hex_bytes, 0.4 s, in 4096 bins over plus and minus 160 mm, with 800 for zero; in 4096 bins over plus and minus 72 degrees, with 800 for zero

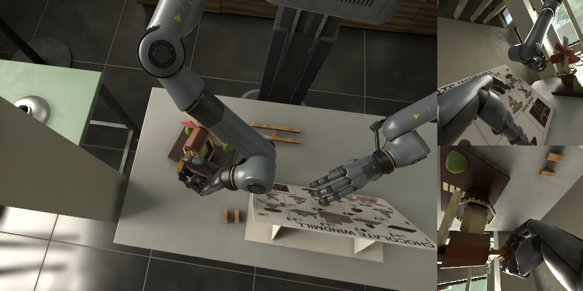R -110 779 195, -89 0 45, -23 85 -47, 30, tips 16 23 123, 26 70 125, 6 69 124, -13 42 57. L 279 809 159, -60 79 -13, 64 58 50, 96, tips 17 13 122, 29 -106 123, 6 -107 125, -18 -107 121. Base. Camera 957, -2 95 31, 100 2 0

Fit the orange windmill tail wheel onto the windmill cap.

8247D87F87D280B7F3D77800800800800800800800800800800800800800800800800800800000800800800800800800800800800800800800800800800
